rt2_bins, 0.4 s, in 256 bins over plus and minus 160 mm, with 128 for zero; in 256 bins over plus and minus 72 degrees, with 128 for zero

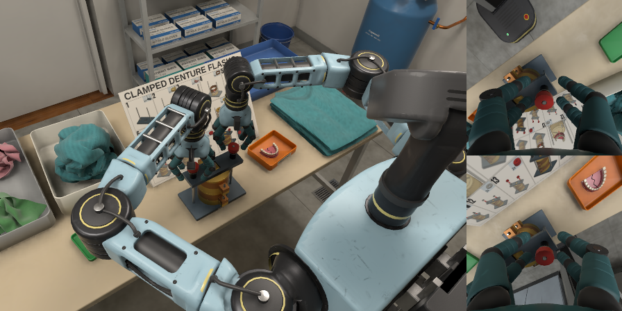R 503 -75 183, -1 0 -100, -55 -83 1, 40, tips 19 -28 131, 19 28 131, -19 28 131, -19 -28 131. L 478 78 184, 0 0 -100, 59 81 0, 40, tips 19 28 131, 19 -28 131, -19 -28 131, -19 28 131. Base. Camera -21 401 900, 50 -46 -74, -62 -78 7

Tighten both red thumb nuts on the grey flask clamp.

0 129 136 129 128 128 186 163 128 128 128 128 128 128 128 128 128 128 128 128 127 120 127 128 128 186 163 128 128 128 128 128 128 128 128 128 128 128 128 128 128 128
